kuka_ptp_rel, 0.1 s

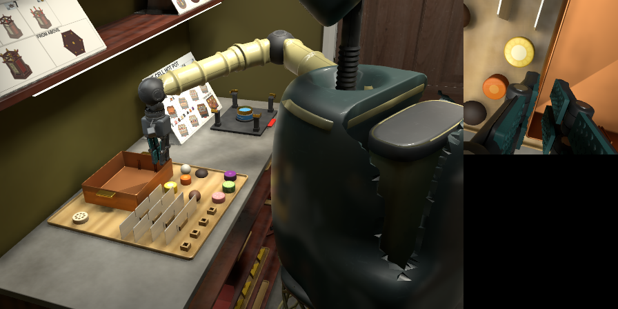R joints 99 19 81 102 -83 -82 -36, 673 106 120, 0 -1 -100, 88 47 -1, 15. Torso joints 657. Base. Camera -477 794 828, 66 -58 -47, -67 -74 -3

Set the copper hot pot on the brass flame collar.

PTP_REL {A1 -0.25, A2 -1.11, A3 -0.04, A4 -0.06, A5 -0.23, A6 0.25, A7 1.07}
